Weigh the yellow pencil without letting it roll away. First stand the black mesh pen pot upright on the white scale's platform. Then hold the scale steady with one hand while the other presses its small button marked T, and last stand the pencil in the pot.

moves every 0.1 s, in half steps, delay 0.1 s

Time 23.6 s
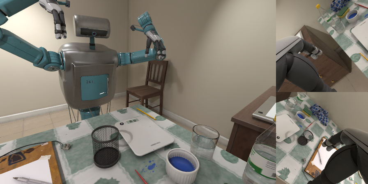C518 R420494396500600500561500421096t515488623i521606624m504606625e354490387 L521513444500600500439500579096t515512623i521394624m504394625e540511509

hold
R504502497
R509506491e497500501
R520514479500498500500e495500502
R531522467500496500500
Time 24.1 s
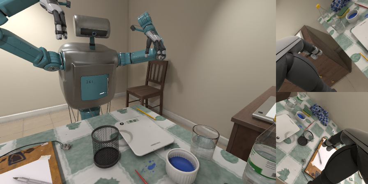C518 R421495395500600500561500421096t515488623i521606624m504606625e354490387 L521513444500600500439500579096t515512623i521394624m504394625e540511509

R542532452500496500500
R550542440500496500500
R556546437500494500500
R561548437498494499500e525522484
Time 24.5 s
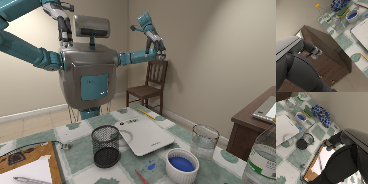C518 R431502384500600501564501423096t515488623i521606624m504606625e356493385 L521513443500600500439500579096t515512623i521394624m504394625e540511509

R563548436498496499500
R563548434499496497500
R564550432501494498500
R564550432498494499500
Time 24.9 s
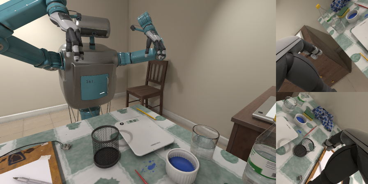C518 R444512370500600501567501426096t515488623i521606624m504606625e363498381 L521513444500600500439500579096t515512623i521394624m504394625e540510509

R565548433498494499500
R564546435498494499500
R562550435499494497500
R561554437499494497500
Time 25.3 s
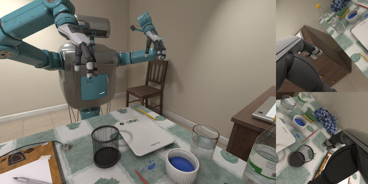C518 R456521358499600501570501428096t515488623i521606624m504606625e373503378 L521513444500600500439500579096t515512623i521394624m504394625e540510509

R558558438498496499500
R557564440498496499500
R552570444498496499500
R547578450498496499500
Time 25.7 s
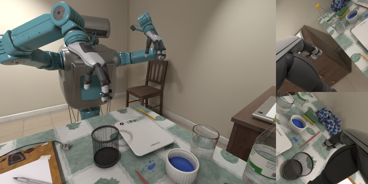C518 R470536343499600501573501431096t515488623i521606624m504606625e384509378 L521513444500600500439500579096t515512623i521394624m504394625e540510509

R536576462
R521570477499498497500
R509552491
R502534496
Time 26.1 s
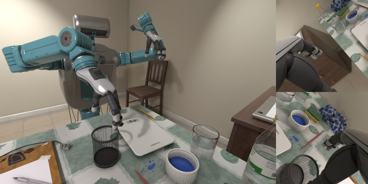C518 R476551336500600501574501433096t515488623i521606624m504606625e392517378 L521513444500600500439500579096t515512623i521394624m504394625e540510509

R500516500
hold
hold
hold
